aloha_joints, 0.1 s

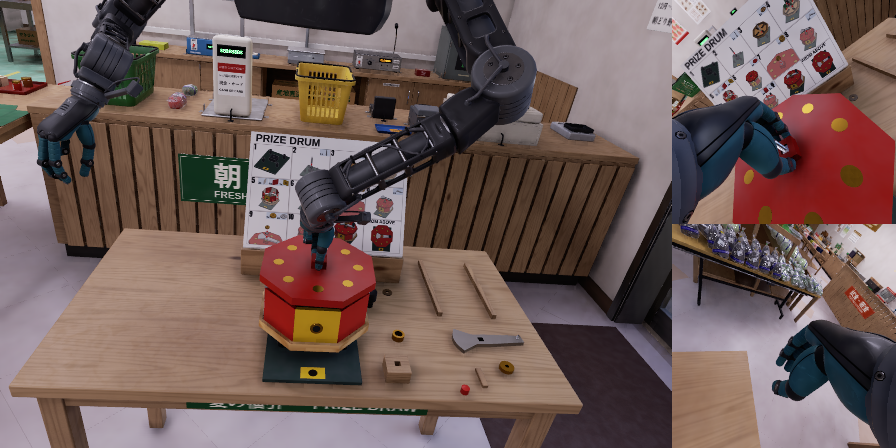R joints -24 50 -8 129 7 -70 62, 386 -342 1142, 0 0 -100, 92 -38 0, 22, tips 15 29 124, 24 66 126, 7 65 125, -10 41 66. L joints 52 33 -104 88 95 -69 -115, 277 126 993, -2 0 -100, 97 25 -2, 26, tips 14 -26 124, 24 -67 125, 5 -67 125, -11 -43 56. Torso joints 698. Base. Camera 1081 281 1516, -87 -14 -47, -21 97 10
[0.906, 0.578, -1.810, 1.538, 1.657, -1.196, -2.004, 0.27, 0.014, -0.026, 0.124, 0.024, -0.067, 0.125, 0.005, -0.067, 0.125, -0.011, -0.043, 0.056, -0.423, 0.870, -0.136, 2.259, 0.127, -1.215, 1.085, 0.23, 0.015, 0.029, 0.124, 0.024, 0.066, 0.126, 0.007, 0.065, 0.125, -0.010, 0.041, 0.066, 0.698, 0.000, 0.000, 0.000]

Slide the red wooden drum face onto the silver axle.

[0.888, 0.561, -1.811, 1.496, 1.655, -1.184, -2.027, 0.12, 0.018, -0.061, 0.110, 0.021, -0.048, 0.119, 0.005, -0.049, 0.118, -0.011, -0.043, 0.056, -0.421, 0.869, -0.136, 2.258, 0.127, -1.214, 1.085, 0.23, 0.015, 0.029, 0.124, 0.024, 0.066, 0.126, 0.007, 0.065, 0.125, -0.010, 0.040, 0.065, 0.698, 0.000, 0.000, 0.001]
